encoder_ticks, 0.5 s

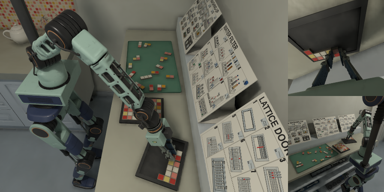R joints 40 48 16 96 -23 11 5, 613 -285 43, 44 -13 -89, 27 96 0, 24. Torso joints 403. Base. Camera 515 -697 835, -4 69 -73, 100 7 1
2505,2591,2229,3145,1782,2176,2109,24,403,0,0,2048

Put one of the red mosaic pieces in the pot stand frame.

2508,2593,2231,3140,1782,2178,2107,16,403,0,0,2048
